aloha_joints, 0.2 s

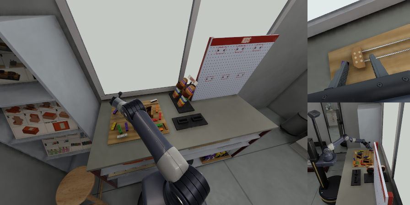R joints -28 77 35 -34 36 53, 780 296 93, 65 -3 -76, -5 -100 0, 52. Torso joints 530. Base. Head -12 43. Camera 23 138 781, 72 -15 -68, -20 -98 0
[-0.485, 1.342, 0.615, -0.597, 0.633, 0.923, 0.47, 0.530, 0.000, 0.000, 0.000, -0.205, 0.749]

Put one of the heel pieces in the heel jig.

[-0.482, 1.444, 0.474, -0.589, 0.652, 0.903, 0.47, 0.530, 0.000, 0.000, 0.000, -0.204, 0.749]
